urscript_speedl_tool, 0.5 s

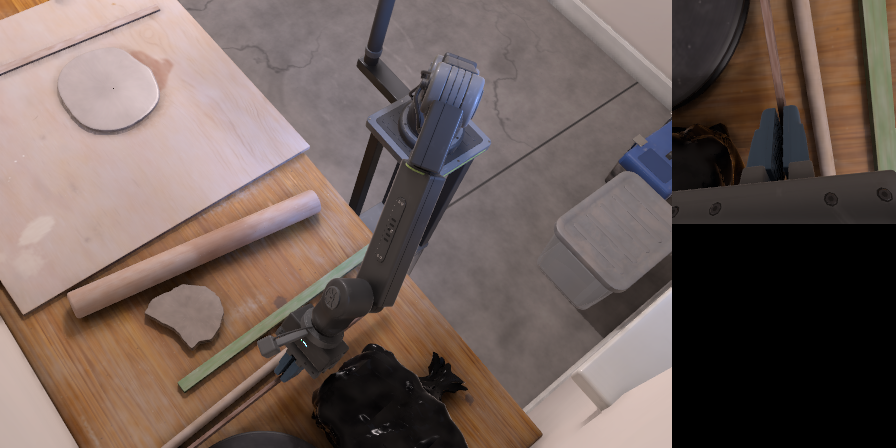R 81 1092 348, -38 87 -33, -66 0 76, 5. Camera 1147, 12 86 49, 99 -14 0

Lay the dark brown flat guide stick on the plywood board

speedl(in_tool([0.046, 0.051, -0.093, 0.00, 0.00, 0.00]), a=5)
rq_move(255)
